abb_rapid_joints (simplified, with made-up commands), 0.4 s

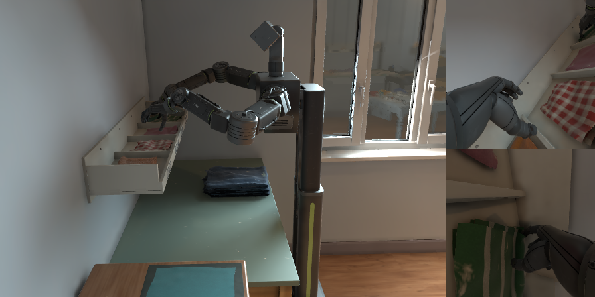R joints 106 47 -121 83 52 -54 30, 663 -366 368, 11 -59 -80, 97 23 -3, 21, tips 14 29 105, 24 92 102, 5 33 54, -8 31 49, -19 32 46. L joints 74 67 -63 118 61 -48 33, 563 205 477, 38 -18 -91, -82 39 -42, 60, tips 12 -3 104, 18 -76 105, 3 -76 105, -11 -76 102, -22 -74 92. Torso joints 857. Base. Camera 251 1741 867, 2 -95 -31, -100 -2 -2
T_ROB_R: MoveAbsJ [105.6,46.6,-120.9,83.0,51.9,-54.0,29.8], v10, fine, tool0;
T_ROB_R: g_MoveTo 21.3;
T_ROB_R: Set_thumb [13.7,28.7,104.7];
T_ROB_R: Set_index [24.3,91.8,101.5];
T_ROB_R: Set_middle [4.7,33.3,53.8];
T_ROB_R: Set_ring [-8.4,31.1,48.9];
T_ROB_R: Set_little [-18.8,31.5,45.7];
T_ROB_L: MoveAbsJ [74.1,66.9,-63.4,117.9,60.6,-47.7,32.6], v10, fine, tool0;
T_ROB_L: g_MoveTo 60.3;
T_ROB_L: Set_thumb [12.3,-2.9,104.3];
T_ROB_L: Set_index [18.1,-75.9,104.8];
T_ROB_L: Set_middle [3.4,-75.7,104.9];
T_ROB_L: Set_ring [-10.8,-76.0,102.3];
T_ROB_L: Set_little [-22.3,-74.2,91.8];
Set_torso [856.9];
Set_base [0.0,0.0,0.0];

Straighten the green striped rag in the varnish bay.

T_ROB_R: MoveAbsJ [104.0,47.4,-119.4,84.1,48.0,-54.9,39.4], v20, fine, tool0;
T_ROB_R: g_MoveTo 21.5;
T_ROB_R: Set_thumb [13.3,28.0,105.0];
T_ROB_R: Set_index [24.4,91.9,101.5];
T_ROB_R: Set_middle [5.0,33.3,54.5];
T_ROB_R: Set_ring [-8.4,31.2,48.8];
T_ROB_R: Set_little [-18.3,31.4,45.9];
T_ROB_L: g_MoveTo 60.4;
T_ROB_L: Set_index [18.1,-76.1,104.8];
T_ROB_L: Set_middle [3.4,-75.9,104.9];
T_ROB_L: Set_ring [-10.8,-76.2,102.3];
T_ROB_L: Set_little [-23.6,-77.1,91.0];
Set_base [0.1,0.0,0.0];
